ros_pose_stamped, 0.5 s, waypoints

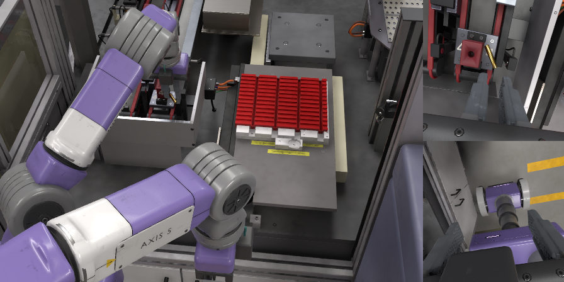R 360 50 332, 0 0 -100, 0 -100 0, 94. L 164 686 90, 0 13 -99, 100 0 0, 19. Camera 414 -340 1061, -10 66 -74, 99 12 -2
right_pose: {position: {x: 0.3599, y: 0.0501, z: 0.3317}, orientation: {x: -1.000, y: 0.000, z: 0.000, w: 0.000}}
right_gripper: {position: 0.0940}
left_pose: {position: {x: 0.1645, y: 0.6856, z: 0.0899}, orientation: {x: -0.706, y: -0.706, z: -0.046, w: 0.044}}
left_gripper: {position: 0.0191}

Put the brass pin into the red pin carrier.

right_pose: {position: {x: 0.3598, y: 0.0501, z: 0.3317}, orientation: {x: -1.000, y: 0.000, z: 0.000, w: 0.000}}
left_pose: {position: {x: 0.1638, y: 0.6932, z: 0.0421}, orientation: {x: -0.705, y: -0.705, z: -0.057, w: 0.054}}
